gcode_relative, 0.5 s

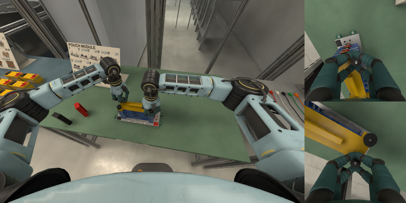R 403 7 138, 0 0 -100, 32 -95 0, 0, tips 19 -6 131, 19 5 131, -19 5 131, -19 -5 131. L 490 179 136, -1 0 -100, 91 -42 0, 0, tips 19 2 130, 19 -6 130, -19 -6 131, -19 5 131. Base. Head 0 54. Camera 127 2 622, 58 0 -82, 0 -100 0

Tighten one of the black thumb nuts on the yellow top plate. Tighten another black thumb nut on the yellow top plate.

T1 G91 G1 X-0.1 Y-0.1 Z-1.0 A0.0 B0.1 C-63.1 S0.0
T2 G91 G1 X0.3 Y-0.1 Z0.5 A0.0 B0.3 C-63.7 S0.0
